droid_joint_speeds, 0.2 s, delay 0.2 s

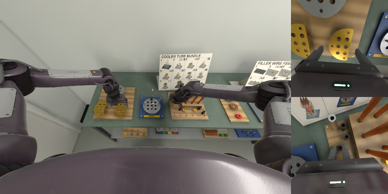R joints 78 44 -115 92 -41 -31 -38, 549 -238 890, 43 -8 -90, -19 -98 0, 17. L joints 92 37 -120 96 -60 -1 -33, 470 191 936, 0 0 -100, -2 -100 0, 106. Torso joints 863. Base. Head 0 56. Camera 127 0 1562, 55 0 -83, 0 -100 0

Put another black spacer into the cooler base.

[0.27, 0.21, 0.19, 0.36, -0.47, 0.02, 0.19, 0.91, 0.00, 0.00, 0.00, 0.01, 0.00, 0.00, 0.00, 0.04, 0.000, 0.000, 0.000, 0.00, 0.00, 0.00]
